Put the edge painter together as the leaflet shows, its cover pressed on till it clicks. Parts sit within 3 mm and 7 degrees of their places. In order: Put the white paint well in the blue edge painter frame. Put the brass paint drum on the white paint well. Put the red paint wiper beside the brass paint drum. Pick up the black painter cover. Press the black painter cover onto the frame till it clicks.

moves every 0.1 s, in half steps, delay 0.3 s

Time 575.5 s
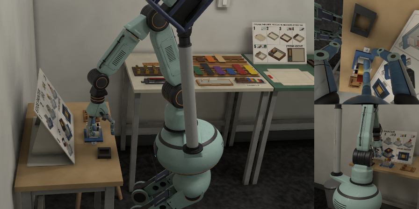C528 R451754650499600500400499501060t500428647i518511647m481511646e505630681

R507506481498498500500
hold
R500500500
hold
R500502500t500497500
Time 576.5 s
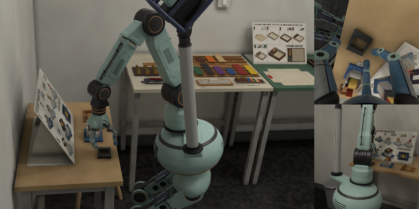C528 R455760637500600500401500487062t500426647i518511647m481511646e501632674

R500530500
R500522500
R500516500
hold
hold
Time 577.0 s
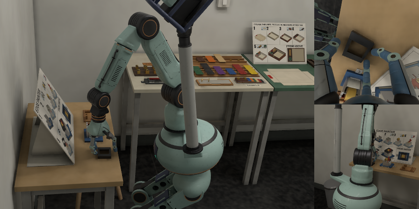C528 R455768637500600500401500487062t500425647i518511647m481511646e495636671

hold
Rt500516503i498499500m502499500
Rt500517503
Rt500517502
Rt500513500
Rt500516500i499498499m502498500
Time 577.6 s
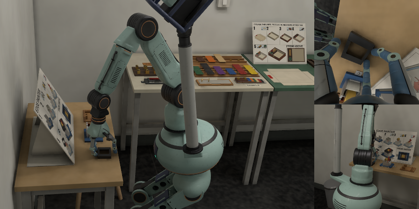C528 R455770637500600500401500487059t500429647i518511647m482511646e494637670

Rt500517500i499496498m502495500
Rt500517499i500493497m503492499
Rt500518499i499491497m503489498
Ri497490497m505488496
Ri496489497
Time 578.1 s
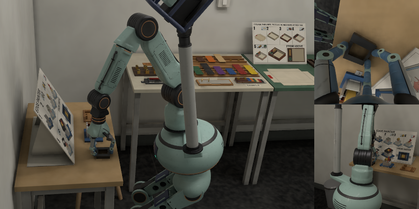C528 R455770637500600500401500487050t500444649i517514647m483513648e494637670

hold
hold
R500492500
R500482500
R500468502
R500460502
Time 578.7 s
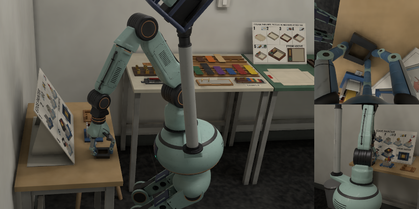C528 R455770637500600500401500487049t500445649i517513647m484513647e494637670

R500460500
R502466500
R500480500
R500492500
hold
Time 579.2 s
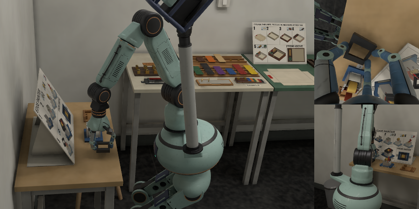C528 R455760637500600500401500487049t500445649i517513647m484513647e501632674

hold
R497486514500512500500
R493472527500528500500
R490470541502544500500
R486472548502554500500
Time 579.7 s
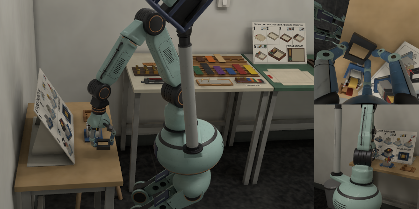C528 R455758637500600500401500487049t500445649i517513647m484513647e501632675

R487474552502558500500
R487478552502558500500
R488484551502558499500
R489486547500558498500
R487488546502558500500
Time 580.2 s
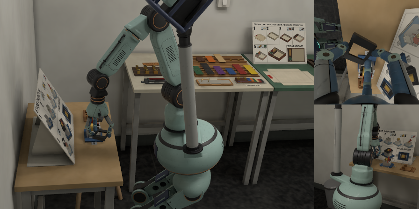C528 R452751648500600501404499529049t500445649i517513647m484513647e507629681

R486488550502558500500
R487488552502558500500
R487488552502558499500
R484490556502556499500
R484494558502552500500
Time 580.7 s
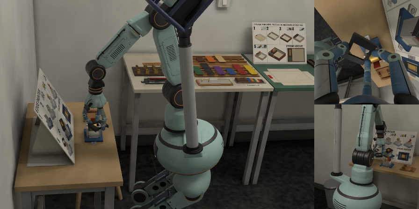C528 R448746663501600501439500579049t500445649i517513647m484513647e510628686

R488502549500538500500
R491508535500520500500
R495508519502508500500
hold
hold
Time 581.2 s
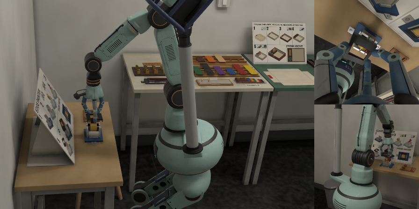C528 R444745677502600500478500598049t500445649i517513647m484513647e510628687

hold
R502512500499500504500
R506526501500498510500
R508528502498498516500
R510526500496500517500
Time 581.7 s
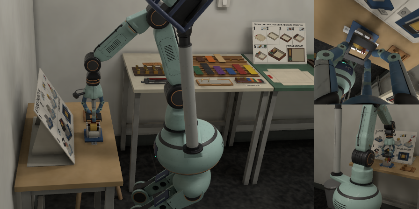C528 R444746679502600501482499598049t500445649i517513647m484513647e509628688

R506522499497500512500
R500516498499500506500
R494510499
R494504499
R494504499502500492500
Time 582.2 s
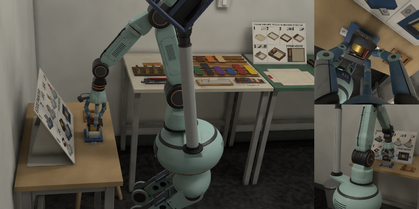C528 R445753679490600499481499598049t500445649i517513647m484513647e510628688

R496508499504500484500
R496510499504500483500
R498508500501500486500
R500504500500500492500
hold
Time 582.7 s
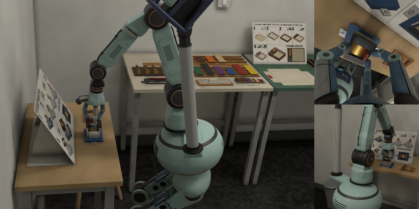C528 R444755679495600500481499598049t500445649i517513647m484513647e506629687

hold
R501504502
R503508503
R503508503
R501508502
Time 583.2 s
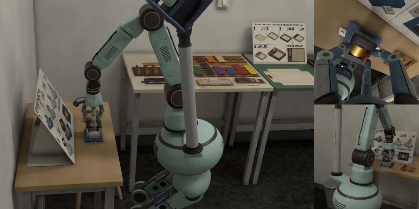C528 R444756679502600501481499598049t500445649i517513646m484513647e502631687

hold
hold
R502502500
R502496500
R501494502
hold
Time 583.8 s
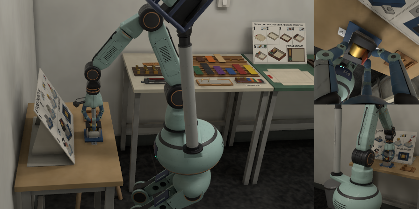C528 R444757679502600501482500598048t500444649i517512646m485512647e502631687

R501494502
hold
hold
R502498500
R502498500
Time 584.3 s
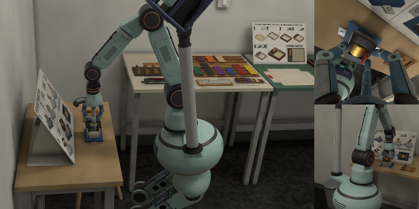C528 R444756679502600501482499598049t500444649i517512647m485512647e502631687

R502492500
R502482500
R502468499
R500460498
R498460500
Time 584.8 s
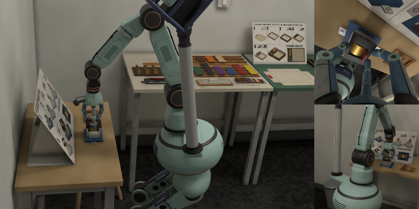C528 R444754679502600501481499598049t500444649i517512647m485513647e504630687

R498466500
R498480500
hold
hold
hold
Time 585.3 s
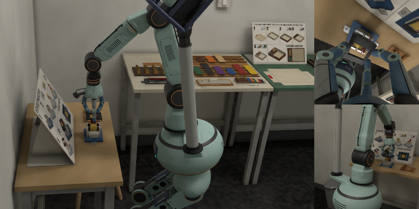C528 R444745679502600501481499598049t500444649i517512647m485513647e509628688

R500518502503502497500
R500536502504502493500
R494538499503502486500
R490530498503500480500
R492522498502500484500
R497520497502500492500
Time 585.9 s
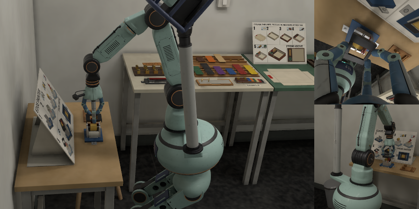C528 R444749679505600503482498598049t500444649i517512647m485513647e506629687

R500514498
R502508500
R506504501
R510504502500500502500
R510504502498500510500
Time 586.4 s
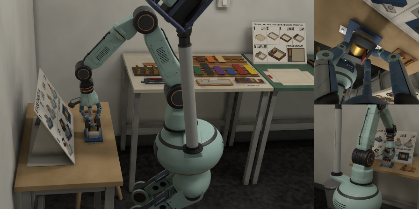C528 R443755679516599505482498598048t500444649i517512647m485513647e496634686

R510504502496500517500
R508504502498500518500
R506504501498500516500
hold
hold
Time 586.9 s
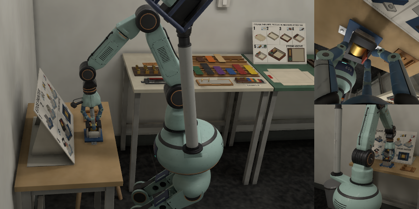C528 R444756679507600503483499598048t500444649i517512647m485512647e501631686

hold
R501506502
R501510502
R501510502
R501512502
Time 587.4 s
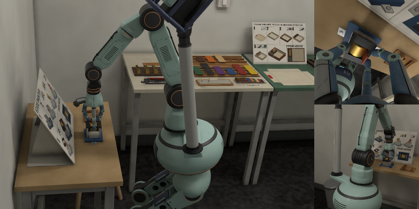C528 R444757679501600502483499598048t500444649i517512647m485512647e502631687

hold
R502508500
R504502501
R503496503
R501494502
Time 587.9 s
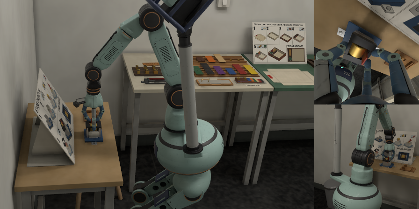C528 R444757679501600501483499598048t500443649i517512646m486512646e502631687

R501494502
hold
hold
Rt500509500i498495499m502495499
R501498502t500501500i499500500m499500500
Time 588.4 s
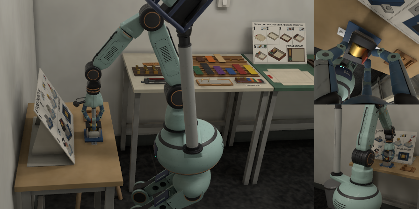C528 R444757679502600502483498599048t500443649i517512647m485512647e502631687

R501500502t500498500i502501500m498501500
Rt500496500i504502500m496502500
Rt500490499i515508499m484507499
R500496500t500476497i534519499m464518499
R500478500i541522500m456523500
R500458498t500487498i537520500m462520500
R504444501i524513499m475513499
R507436504
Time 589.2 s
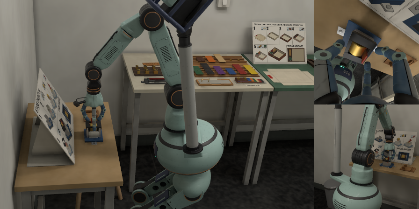C528 R444756680502600502483498598095t500423648i539524648m462524648e504630687

R523430506i504502499m495502499
R539426508500500500500t500502500
R545426509
R543432508
R530448505
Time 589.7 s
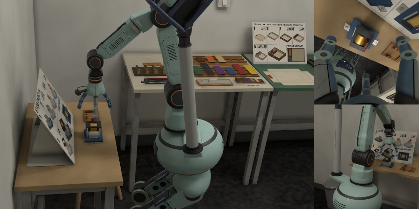C528 R448739680501600502483498598142t500416646i571541647m429541647e520625689

R518464500
R508482500
hold
hold
hold
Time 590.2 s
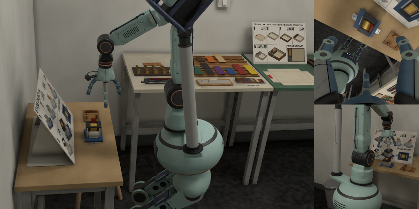C528 R457724682501600502483498598142t500418646i571541647m429541647e534623690

hold
hold
hold
hold
hold
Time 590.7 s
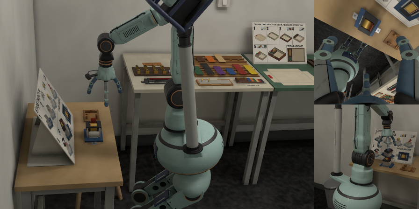C528 R457724682501600502483498598142t500418646i571541647m429541647e534623690

hold
hold
hold
hold
hold
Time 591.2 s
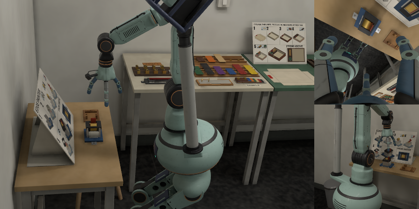C528 R457724682501600502483498598142t500418646i571541647m429541647e534623690

done
